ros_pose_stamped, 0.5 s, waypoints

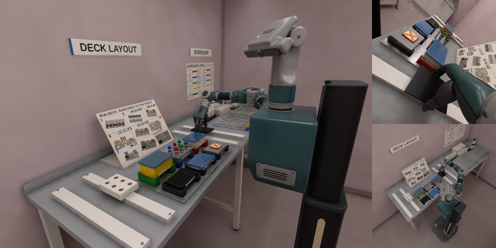R 537 -399 77, 0 0 -100, 0 100 0, 81, tips 15 -2 126, 23 94 126, 6 95 126, -10 42 57, -21 41 52. Base. Camera -23 642 489, 52 -80 -30, -84 -54 -4
pose: {position: {x: 0.5365, y: -0.3991, z: 0.0775}, orientation: {x: 0.000, y: 1.000, z: 0.002, w: 0.000}}
gripper: {position: 0.0814}
thumb: {thumb_x: 0.0146, thumb_y: -0.0018, thumb_z: 0.1258}
index: {index_x: 0.0235, index_y: 0.0944, index_z: 0.1261}
middle: {middle_x: 0.0065, middle_y: 0.0947, middle_z: 0.1256}
ring: {ring_x: -0.0097, ring_y: 0.0416, ring_z: 0.0569}
little: {little_x: -0.0214, little_y: 0.0410, little_z: 0.0520}
base: {forward: 0.0000, left: 0.0000, turn_left: 0.000}

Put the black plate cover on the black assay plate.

pose: {position: {x: 0.5319, y: -0.3824, z: 0.1069}, orientation: {x: -0.029, y: 1.000, z: 0.003, w: -0.002}}
gripper: {position: 0.0663}
thumb: {thumb_x: 0.0148, thumb_y: 0.0171, thumb_z: 0.1276}
index: {index_x: 0.0228, index_y: 0.0846, index_z: 0.1270}
middle: {middle_x: 0.0064, middle_y: 0.0848, middle_z: 0.1254}
ring: {ring_x: -0.0105, ring_y: 0.0423, ring_z: 0.0563}
little: {little_x: -0.0210, little_y: 0.0407, little_z: 0.0523}
base: {forward: 0.0000, left: 0.0002, turn_left: 0.000}
